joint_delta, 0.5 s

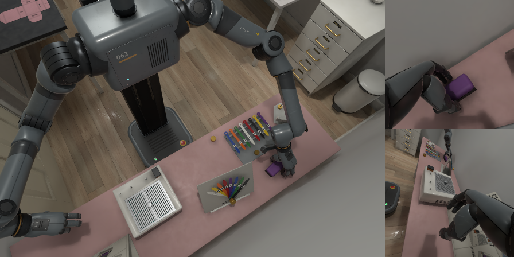R joints -10 42 33 105 81 -99 -62, 391 -496 200, 1 0 -100, 56 83 1, 52, tips 17 12 124, 27 81 125, 6 81 125, -13 40 66. L joints 50 56 -77 56 -113 25 -146, 653 345 31, 0 0 -100, -99 -12 0, 60, tips 17 -9 124, 27 -85 125, 6 -85 124, -13 -40 67. Torso joints 770. Base. Camera 612 -144 1043, -31 23 -92, 54 84 3

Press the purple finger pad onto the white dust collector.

Rt500500500i500500500m500500500r500500500 L500500500499500500499483t500492500i500510500m500509500r500501500 B500500500
